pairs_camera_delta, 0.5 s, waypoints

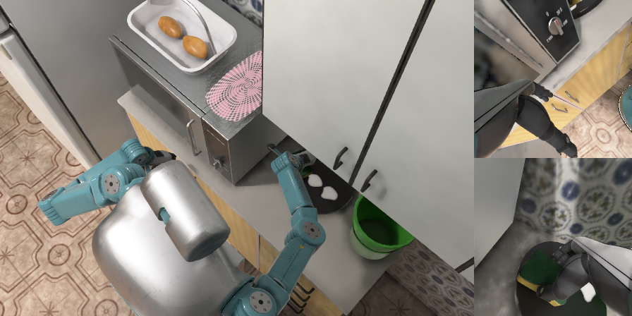R 232 23 1717, -5 28 96, 91 -39 16, 50, tips 15 12 125, 21 76 125, 4 78 126. L -274 55 1709, -14 60 79, -69 51 -51, 96, tips 15 12 123, 21 -106 124, 4 -106 125. Camera 1620, -4 -45 -89

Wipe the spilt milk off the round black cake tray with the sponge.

R: position x=+7 y=-4 z=+8 rotation rx=+0.3 ry=+0.2 rz=+0.0 grip=-15 thumb thumb_x=+0 thumb_y=+4 thumb_z=+0 index index_x=+0 index_y=-2 index_z=+0 middle middle_x=+0 middle_y=-2 middle_z=+0 | L: position x=+0 y=+0 z=+0
